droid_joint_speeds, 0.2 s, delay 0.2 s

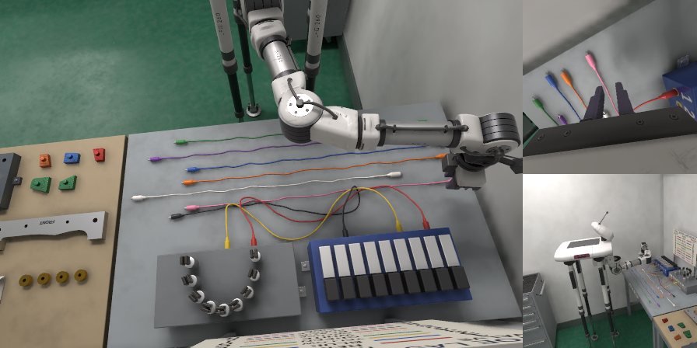R joints -14 89 -84 76 88 -88 2, 619 507 87, 0 13 -99, 100 -3 0, 22. Torso joints 597. Base. Camera 945 106 824, -38 -10 -92, -10 99 -6

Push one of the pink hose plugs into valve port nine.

[-0.23, -0.08, -0.02, -0.25, -0.03, 0.02, -0.23, 0.80, 0.000, 0.000, 0.000, 0.00]
